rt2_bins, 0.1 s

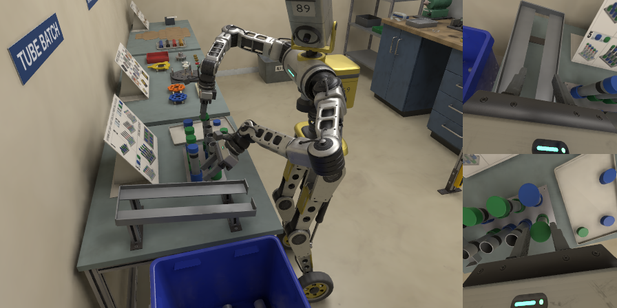R 459 -136 1021, 21 0 -98, -1 -100 0, 40. L 476 266 1000, 76 5 -65, 6 -100 0, 53. Base. Camera 482 1165 1665, -9 -83 -55, -99 13 -4

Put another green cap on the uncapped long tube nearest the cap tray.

0 126 128 128 128 126 128 255 128 128 128 128 128 128 133 128 128 128
